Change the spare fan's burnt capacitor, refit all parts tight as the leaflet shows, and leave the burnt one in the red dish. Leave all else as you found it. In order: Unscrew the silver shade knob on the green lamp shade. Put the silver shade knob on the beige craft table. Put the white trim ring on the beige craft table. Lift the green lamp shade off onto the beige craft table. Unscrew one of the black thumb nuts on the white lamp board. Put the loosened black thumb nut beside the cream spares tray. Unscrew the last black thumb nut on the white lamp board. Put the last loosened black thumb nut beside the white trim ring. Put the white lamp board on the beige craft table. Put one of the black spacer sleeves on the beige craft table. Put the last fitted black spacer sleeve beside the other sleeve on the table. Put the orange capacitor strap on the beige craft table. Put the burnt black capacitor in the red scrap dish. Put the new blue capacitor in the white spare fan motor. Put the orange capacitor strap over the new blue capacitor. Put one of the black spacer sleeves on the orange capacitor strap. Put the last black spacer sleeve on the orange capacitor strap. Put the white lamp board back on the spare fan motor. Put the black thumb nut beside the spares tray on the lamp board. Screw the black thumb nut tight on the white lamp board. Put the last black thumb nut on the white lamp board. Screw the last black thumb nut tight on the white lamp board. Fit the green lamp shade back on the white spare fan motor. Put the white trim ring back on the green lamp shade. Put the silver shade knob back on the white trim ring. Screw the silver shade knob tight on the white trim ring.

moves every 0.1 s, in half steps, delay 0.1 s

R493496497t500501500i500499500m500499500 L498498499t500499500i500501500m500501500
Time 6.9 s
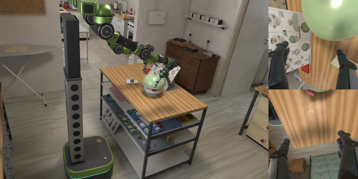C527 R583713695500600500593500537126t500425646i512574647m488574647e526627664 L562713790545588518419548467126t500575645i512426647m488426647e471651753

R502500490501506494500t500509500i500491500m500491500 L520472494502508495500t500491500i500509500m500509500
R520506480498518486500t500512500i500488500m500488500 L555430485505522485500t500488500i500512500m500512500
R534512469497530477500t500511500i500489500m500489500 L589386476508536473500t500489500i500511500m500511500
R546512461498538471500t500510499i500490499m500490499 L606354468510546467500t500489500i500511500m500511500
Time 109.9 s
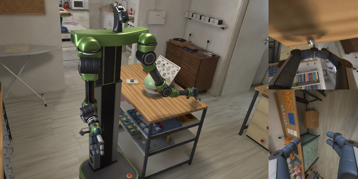C527 R471702462525578443455562565072t500455646i512544647m488544647e439717575 L682756726558571539464479591017t500530645i512521608m488471647e579701652

L503520500504484495500i500500497
L506538499507474490500
L506544499507476490500
L504534498505484494500
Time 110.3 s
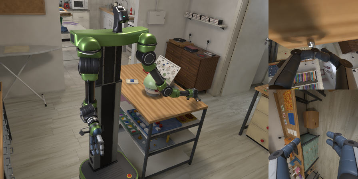C527 R471702462525578443455562565072t500455646i512544647m488544647e439717575 L682759726557569544458479588017t500530645i512521604m488471647e582699653

L500522500
L498514499
hold
hold
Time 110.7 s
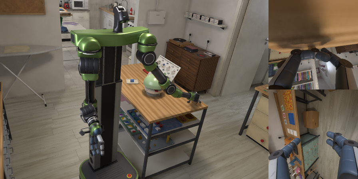C527 R471702462525578443455562565072t500455646i512544647m488544647e439717575 L683764726556567549451478585017t500530645i512521603m488471647e588695653

L497500500
hold
hold
hold
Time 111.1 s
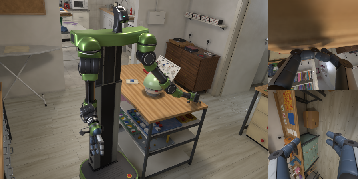C527 R471702462525578443455562565072t500455646i512544647m488544647e439717575 L683765726556567549451478585017t500530645i512521603m488471647e588694654

Lt500494500m500505500
Lt500497502m500503501
Lt500497502m500503501
Lt500496501m500503501
Lt500494500m500503501
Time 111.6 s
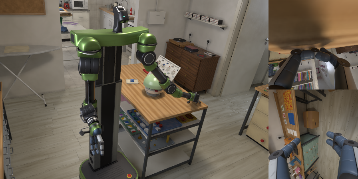C527 R471702462525578443455562565072t500455646i512544647m488544647e439717575 L683765726556567549451478585012t500527647i512521603m488474647e588694654

Lt500493500m500504501
Lt500493500m500504501
Lt500493499m500505500
Lt500492499m500506500
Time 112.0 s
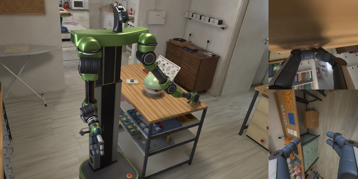C527 R471702462525578443455562565072t500455646i512544647m488544647e439717575 L683765726556567549451478585003t500519647i512521603m488478649e588694654

Lt500493499m500506499
Lt500492498m500507498
Lt500491497
Lt500490496
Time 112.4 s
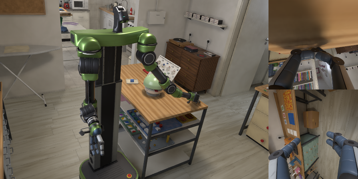C527 R471702462525578443455562565072t500455646i512544647m488544647e439717575 L683765726556567549451478585000t500514647i512521603m488480649e588694654

Lt500489496m500508498
L498496499t500489496
L498488499t500490496
L498480499
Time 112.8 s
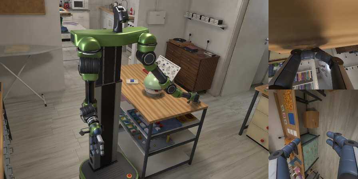C527 R471702462525578443455562565072t500455646i512544647m488544647e439717575 L683765726556567549451478585000t500510645i512521603m488477650e588694654

L499470502
L497466500
L497466500
L497468500
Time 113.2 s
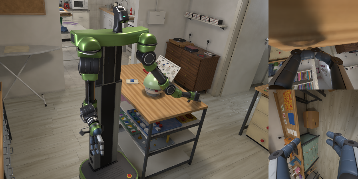C527 R471702462525578443455562565072t500455646i512544647m488544647e439717575 L683761726556567549451478585000t500509645i512521603m488476650e586696653

L497468500
L497468500
L497468500
L497466500
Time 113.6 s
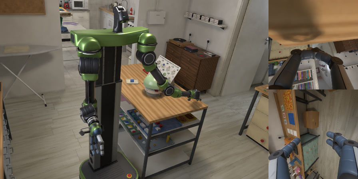C527 R471702462525578443455562565072t500455646i512544647m488544647e439717575 L683757726556567549451478585000t500509645i512521603m488476650e584698652

L493462500499500502500
L482458497498502506500
L440464487490506520500
L391472476480510533500
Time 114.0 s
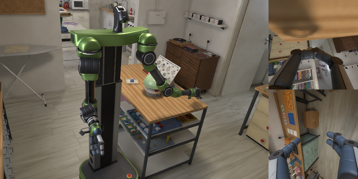C527 R471702462525578443455562565072t500455646i512544647m488544647e439717575 L682751726555568549452478585000t500509645i512521603m488476650e582700651

L351482465474512545500
L332486461470514550500
L325490456469516554500
L325492456466516555500
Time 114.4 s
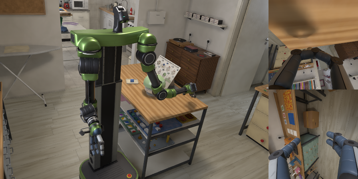C527 R471702462525578443455562565072t500455646i512544647m488544647e439717575 L663748721542583538461479590000t500509645i512521603m488476650e568708648

L325494453467516558500
L325496453465516556500
L324496455467516558500
L324496455467516558500
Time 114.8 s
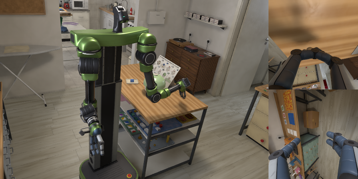C527 R471702462525578443455562565072t500455646i512544647m488544647e439717575 L635748714517597520474485595000t500509645i512521603m488476650e556713644

L324496458467516558500
L325496456467516558500
L326498459467514558500
L325500456466514559500
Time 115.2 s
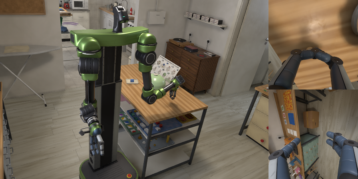C527 R471702462525578443455562565072t500455646i512544647m488544647e439717575 L607747707488599502486496599000t500509645i512521603m488476650e547715641

L325500456466514559500
L328502456467514558500
L343510462470512550500
L368522469475510544500
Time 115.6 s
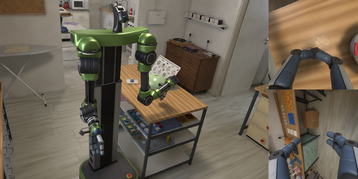C527 R471702462525578443455562565072t500455646i512544647m488544647e439717575 L580747700458590488493511599000t500509645i512521603m488476650e539717637

L410534480483508530500
L451542488
L481546496
L493548500
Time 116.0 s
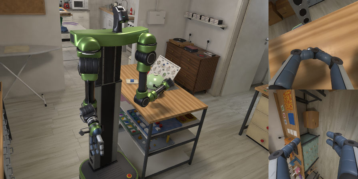C527 R470702462525578443455562565072t500455646i512544647m488544647e439717575 L562751696442579481495520598000t500509645i512521603m488476650e533718632

L497550500
L497548500
L497540500500500500500
L500530500
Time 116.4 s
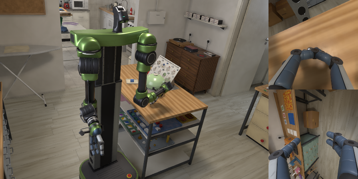C527 R471702462525578443455562565072t500455646i512544647m488544647e439717575 L562759695441578480495521598000t500509645i512521603m488476650e532718631

L500520500
hold
hold
hold
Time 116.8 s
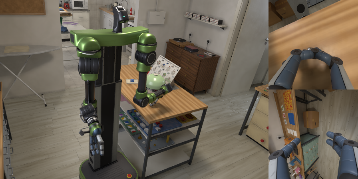C527 R471702462525578443455562565072t500455646i512544647m488544647e439717575 L562763695440578480495521598000t500508645i512521603m488476650e532718631

hold
Lt500504499m500494500
hold
Lt500504499
Lt500505500m500495500
